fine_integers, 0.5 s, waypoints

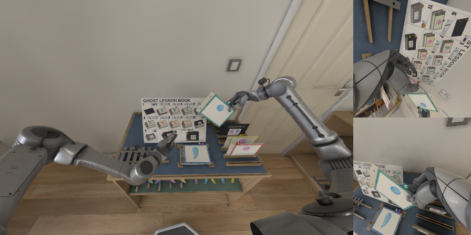R 583 -410 1077, -8 66 -75, 97 -12 -21, 0, tips 17 41 133, 25 57 135, 6 56 134, -11 54 131. L 532 -86 996, 56 -76 33, -44 7 89, 36, tips 14 -25 134, 26 -77 136, 7 -77 135, -11 -43 71. Base. Head -12 41. Camera 138 -19 1469, 73 -15 -67, -20 -98 0
58296,-40954,107685,-19204,-15709,-5066,0,1701,4084,13342,2461,5715,13533,608,5596,13362,-1081,5399,13125,53209,-8644,99642,12588,1980,8292,3625,1430,-2461,13411,2597,-7716,13574,652,-7695,13508,-1089,-4316,7105,0,0,0,-2052,7238

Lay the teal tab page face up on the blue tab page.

56971,-35352,106416,-17255,-14140,-6515,0,1601,6285,12441,2202,4357,12938,639,5160,13135,-1146,4988,12914,54190,-10294,100944,13602,-4678,8757,3569,1378,-2451,13407,2594,-7719,13572,633,-7716,13505,-1094,-4365,7046,-4,0,4,-2053,7238
